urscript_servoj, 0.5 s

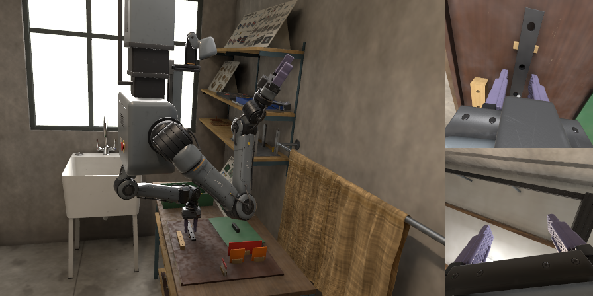R joints 42 7 -21 136 49 -5 -39, 395 -308 923, 26 -46 85, 53 80 27, 94. L joints -20 -5 5 102 21 -81 56, 295 279 28, 0 0 -100, 99 -12 0, 38. Torso joints 626. Base. Camera -232 -1262 914, 39 89 -25, 92 -38 8
servoj([0.7284, 0.1240, -0.3706, 2.3662, 0.8552, -0.0920, -0.6872]) # right
rq_move(0) # right
servoj([-0.3536, -0.0932, 0.0864, 1.7838, 0.3619, -1.4140, 0.9759]) # left
rq_move(152) # left
set_torso([0.626])
set_base([0.000, 0.000, 0.0000])

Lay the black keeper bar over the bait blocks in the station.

servoj([-0.3535, -0.0928, 0.0856, 1.7837, 0.3625, -1.4142, 0.9764]) # left
rq_move(255) # left
set_base([0.000, 0.000, -0.0001])
